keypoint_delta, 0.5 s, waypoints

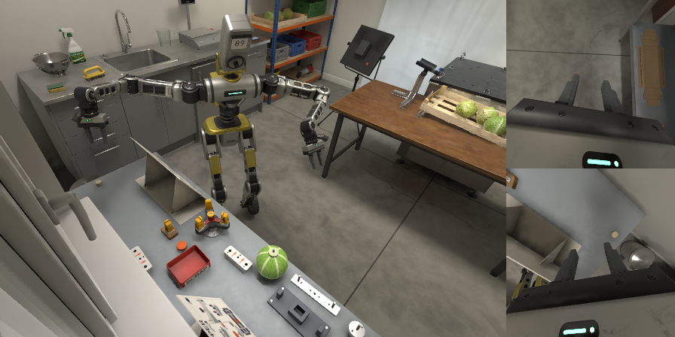R -667 739 1021, 3 98 -18, -100 1 -9, 48. L 375 905 1100, 33 82 -47, -82 0 -57, 41. Base. Camera 1041, 3 65 76, 100 -4 0

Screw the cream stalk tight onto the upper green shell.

R431674498495505527494504538 L500500500 B500500500
